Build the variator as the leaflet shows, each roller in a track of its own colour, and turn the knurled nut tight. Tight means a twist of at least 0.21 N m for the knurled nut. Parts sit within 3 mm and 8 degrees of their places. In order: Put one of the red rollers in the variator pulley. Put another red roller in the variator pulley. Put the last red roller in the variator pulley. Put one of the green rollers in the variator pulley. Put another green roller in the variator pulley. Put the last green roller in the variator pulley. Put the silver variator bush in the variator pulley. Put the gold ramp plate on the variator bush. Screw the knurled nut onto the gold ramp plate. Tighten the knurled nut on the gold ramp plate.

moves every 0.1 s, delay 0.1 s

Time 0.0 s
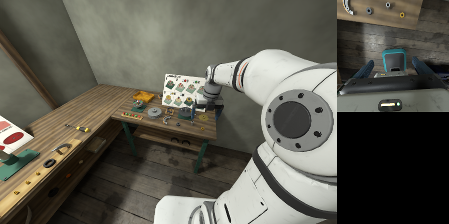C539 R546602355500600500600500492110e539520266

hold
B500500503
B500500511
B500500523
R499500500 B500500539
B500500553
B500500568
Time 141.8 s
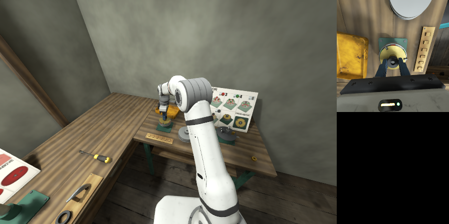C539 R493645405500600500467500406031e518547324

R500500500500542500500
R500500500500532500500
R500500500500517500500
hold
hold
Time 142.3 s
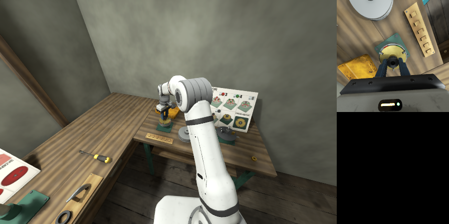C539 R493645405500600500429500430031e518547324

hold
R500500500500500500517
hold
hold
hold
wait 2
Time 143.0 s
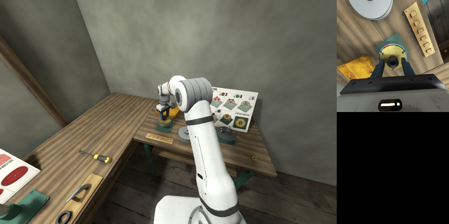C539 R493645405500600500429500430048e518547324

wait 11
R500499500500493500500
R500499500500481500500
R500500500500471500500
R500500500500468500500
R500500499500468500500
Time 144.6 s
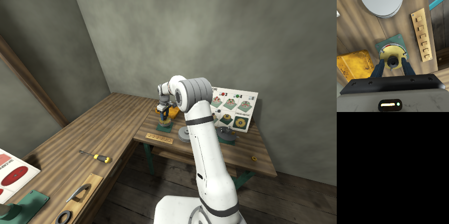C539 R493645405500600500452500412048e518547324

R500500499500468500500
R500500500500467500500
R500500500500467500500
R500500500500468500500
R500499500500468500500
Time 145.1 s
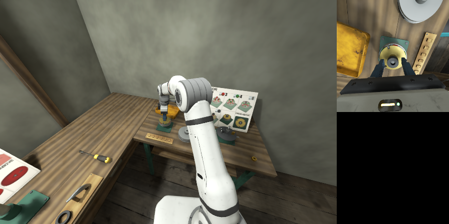C539 R493645404500600500509500400048e518547324

R500499500500468500500
R500500500500468500500
R500500500500468500500
R500500500499468500500
R500500500499468500500
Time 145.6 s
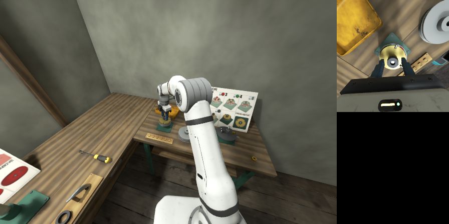C539 R493645404500600500562500421048e518547324

R500500500500467500500
R500500499500467500500
R500499499500468500500
R500499500500468500500
R500500500500468500500
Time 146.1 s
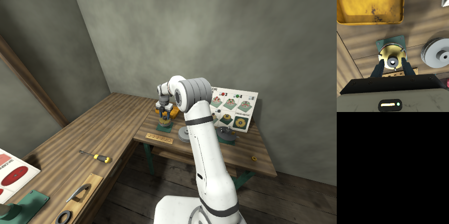C539 R493645404500600500595499468048e518547324

R500500500500468500500
R500500500500468500500
R500499500500468500500
R500499500500467500500
R500500500500467500500
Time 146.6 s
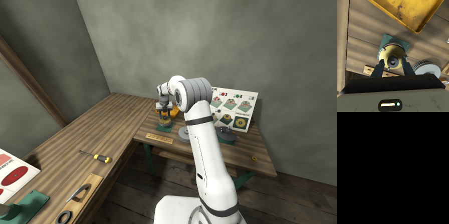C539 R493645404500600500597500525048e518547324

R500500500500468500500
R501500500500468500500
R500499500500475500500
R500500500500487500500
hold
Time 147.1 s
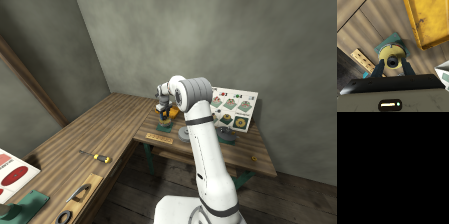C539 R493645404500600500572500570048e518547324

hold
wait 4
R500499500500500500495
hold
hold
R500500500500500500495
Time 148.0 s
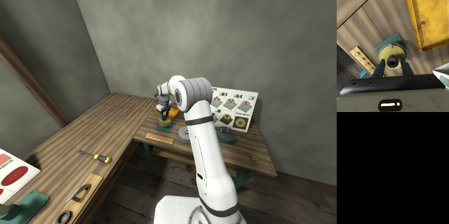C539 R494645404500600500571500570043e518547324

hold
R500500499500500500495
hold
R500499500500500500495
hold
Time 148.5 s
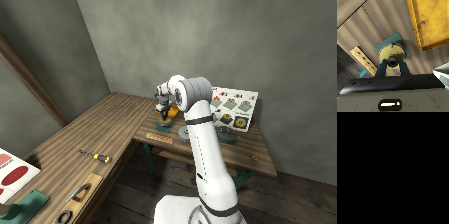C539 R494645404500600500571500570031e518547324

R500500500500500500495
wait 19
R500500500500509500500
R500500500500525500500
R500500500500537500500
R500500500500541500500
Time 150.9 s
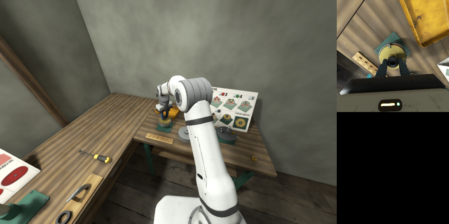C539 R493645404500600500589500546031e518547324

R500500500500542500500
R500500500500542500500
R500500500500542500500
R500500500500541500500
R500500500500541500500
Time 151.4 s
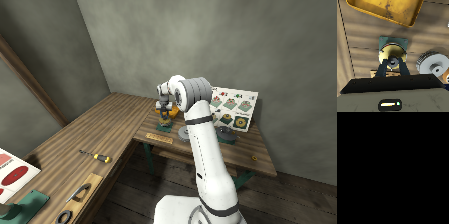C539 R493645404500600500596500474031e518547324

R500500500500542500500
R500500500500542499500
R500500500500542499500
R500500500500542500500
R500500500500542500500
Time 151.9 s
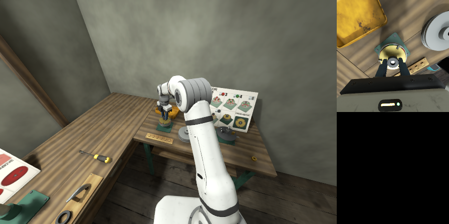C539 R493645404500600500553500415031e518547324

R500500500500542500500
R500500500500542500500
R500500500500541500500
R500500500500541500500
R500500500500542500500
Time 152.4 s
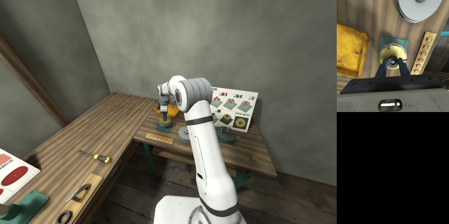C539 R493645405500600499481499402031e518547324

R500500500500542500500
R500500500500542500500
R500500500500533500500
R500500500500517500500
hold
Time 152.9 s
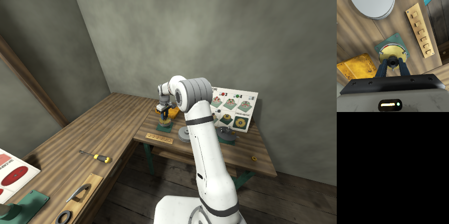C539 R493645405500600500429500430031e518547324

hold
R500500500500500500517
hold
hold
hold
hold
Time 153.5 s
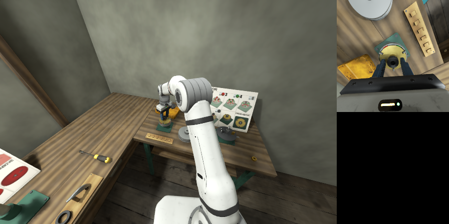C539 R493645405500600500429500430048e518547324

hold
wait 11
R500499500500493500500
R500500500500481500500
R500500499500471500500
R500500499500468500500
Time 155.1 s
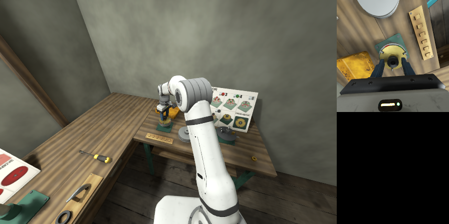C539 R493645405500600500447499415048e518547324

R500499500500468500500
R500499500500468500500
R500500500500467500500
R500500500500467500500
R500500500500468500500
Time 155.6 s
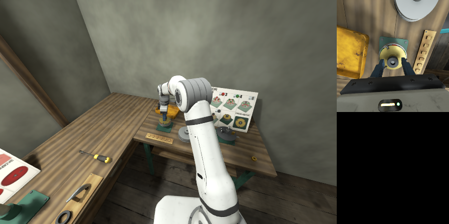C539 R493645405500600500503500400048e518547324

R500500500500468500500
R500500500500468500500
R500500500500468500500
R500500500499468500500
R500499499499468500500
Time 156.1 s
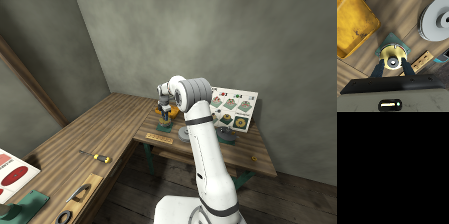C539 R493645405500600499557499418048e518548324

R501500499500468500500
R501500499500467500500
R500500500500467500500
R500499501500468500500
R500500500500468500500
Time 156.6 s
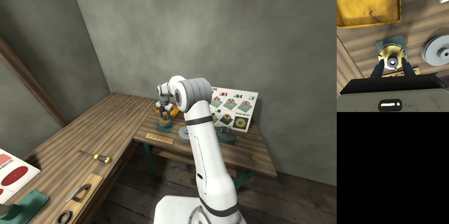C539 R493645404501600499593499463048e518547324

R500499500500468500500
R500500500500468500500
R500500500500468500500
R500500500500467500500
R500499500500467500500
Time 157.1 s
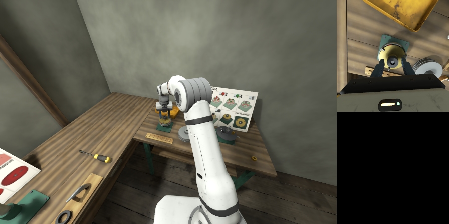C539 R493645404501600500598499520048e518547324

R500499500500468500500
R500500500500468500500
R500500500500468500500
R500500499500475500500
R500499499500487500500
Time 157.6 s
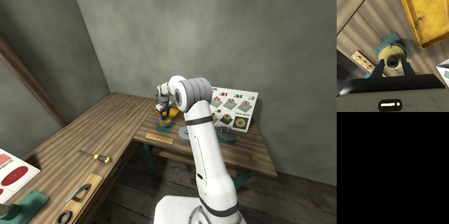C539 R494645404501600500573499568048e518547324

hold
hold
R500500500
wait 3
R500500500500500500495
hold
hold
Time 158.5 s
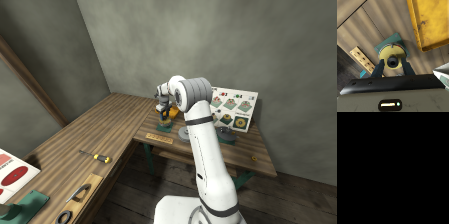C539 R493645404501600500571499570044e518547324

R500499500500500500495
hold
R500500500500500500495
hold
R500500500500500500495
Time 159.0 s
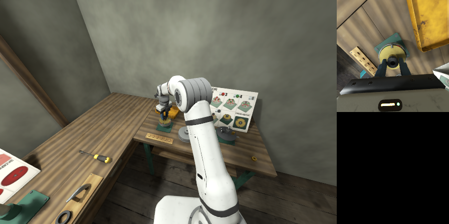C539 R493645404501600500571499570034e518547324

hold
R500499500500500500495
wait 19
R500499500500509500500
R500500500500525500500
R500500500500537500500
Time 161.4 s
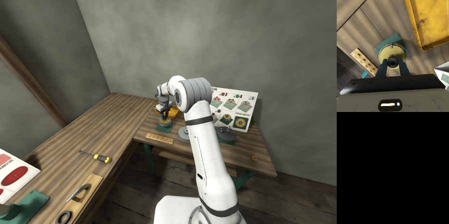C539 R493645404501600500581499558031e518547324

R500500500500541500500
R500500500500542500500
R500500500500542500500
R500500500500542500500
R500500500500541500500
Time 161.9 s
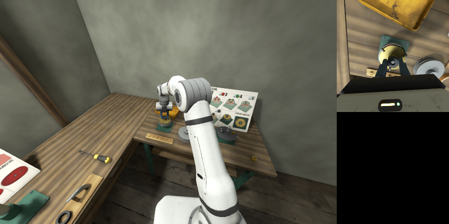C539 R493645404501600499599499488031e518547324

R500500500500541500500
R500500500500542500500
R500500500500542500500
R500500500500542500500
R500500500500542499500
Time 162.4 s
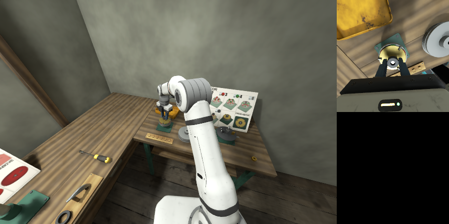C539 R493645404500600499565499424031e518548325

R500500500500542499500
R500500499500542500500
R500500499500542500500
R500500499500541500500
R500500500500541500500
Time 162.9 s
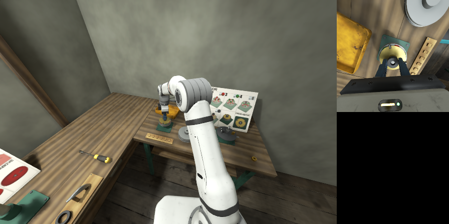C539 R493645405500600499496499400031e518547324

R500499500500542500500
R500499500500542500500
R500499500500542500500
R500499500500533500500
R500499500500517500500
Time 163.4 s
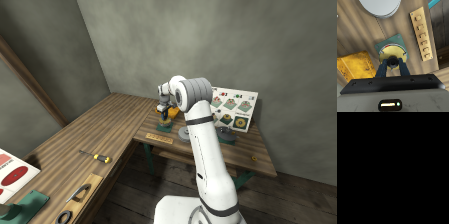C539 R493645405499600500432499427031e518547324

hold
hold
R500500500500500500517
hold
hold
hold
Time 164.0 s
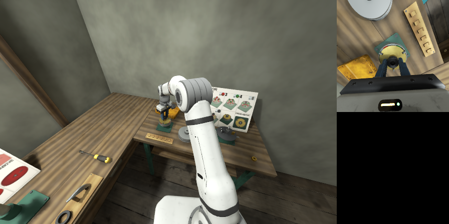C539 R493645405499600500429499430040e518547324

hold
hold
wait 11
R500499500500493500500
R500499500500481500500
R500500500500471500500
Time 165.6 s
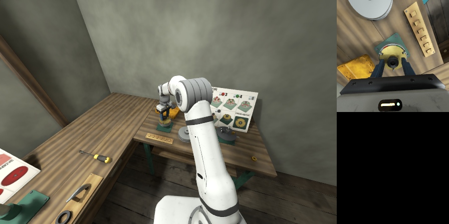C539 R493645405499600499434499425048e518547324

R500500499500468500500
R500500499500468500500
R500499499500468500500
R500500500500467500500
R500500500500467500500
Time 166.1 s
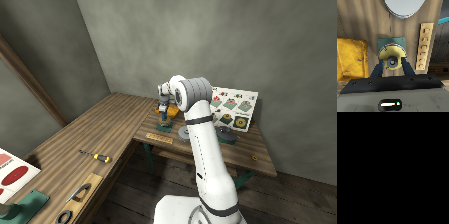C539 R493645404500600499485499401048e518547324

R500500500500468500500
R499500500500468500500
R499500500500468500500
R500500500500468500500
R500499500499468500500
